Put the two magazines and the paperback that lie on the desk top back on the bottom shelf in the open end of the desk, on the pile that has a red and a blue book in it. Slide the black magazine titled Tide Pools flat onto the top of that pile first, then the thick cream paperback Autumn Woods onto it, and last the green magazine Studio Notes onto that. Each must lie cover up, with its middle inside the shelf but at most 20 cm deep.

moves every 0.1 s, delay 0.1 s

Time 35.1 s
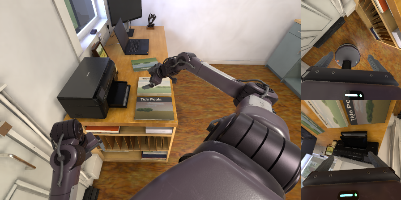C546 R493624419440563550475544414110e580582324 L435647305500600500573500569110e445623221 E456546

R508479546525497500500e482523501
R511483543524499498500e481522501
R513487540522500496500e479520502
R513492536521501494500e477518503
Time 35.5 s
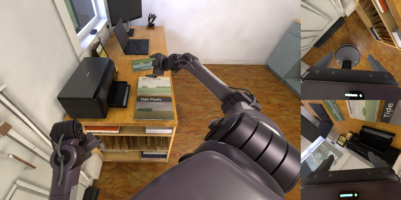C546 R498617439439544566480572434110e572590324 L435647305500600500573500569110e445623221 E456546

R513496531520502493500e477517502
R513500527518503492500e477515502
R511503523515504492500e477513503
R510506519513504491500e477511503
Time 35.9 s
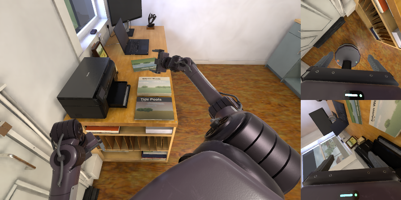C546 R504618454447531579489590458110e563597325 L435647305500600500573500569110e445623220 E456546

R508509516511504490500e478509503
R506510513510503491500e478507503
R504511509508503491500e480506503
R502511507506503491500e482504502
